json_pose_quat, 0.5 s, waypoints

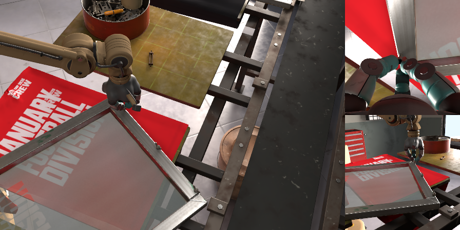R 731 -159 63, 0 0 -100, -92 38 0, 8, tips 0 -18 120, 7 4 117, -15 9 123. Camera 543 -850 1001, 27 52 -81, 92 -39 6
{"arm": {"position": [0.731, -0.159, 0.063], "rotation": [0.000, -0.556, 0.831, -0.001], "gripper": 0.008, "thumb": [0.000, -0.018, 0.120], "index": [0.007, 0.004, 0.117], "middle": [-0.015, 0.009, 0.123]}}

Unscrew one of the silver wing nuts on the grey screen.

{"arm": {"position": [0.732, -0.158, 0.062], "rotation": [0.001, -0.554, 0.833, -0.001], "gripper": 0.039, "thumb": [0.000, -0.034, 0.119], "index": [0.024, 0.014, 0.121], "middle": [-0.029, 0.016, 0.120]}}
